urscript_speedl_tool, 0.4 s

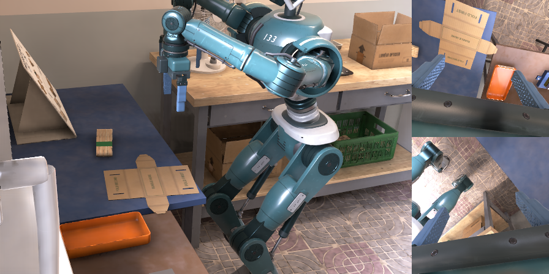R -48 637 1835, 0 100 0, -99 0 16, 110. L -50 588 1405, 0 100 0, 34 0 -94, 110. Base. Camera 888, 3 44 90, 100 -6 0

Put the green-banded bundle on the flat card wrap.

speedl(in_tool([0.000, 0.000, 0.000, 0.00, 0.00, 0.00]), a=5) # right
rq_move(0) # right
speedl(in_tool([0.000, 0.000, 0.000, 0.00, 0.00, 0.00]), a=5) # left
rq_move(0) # left
set_base([0.034, -0.010, 0.049])
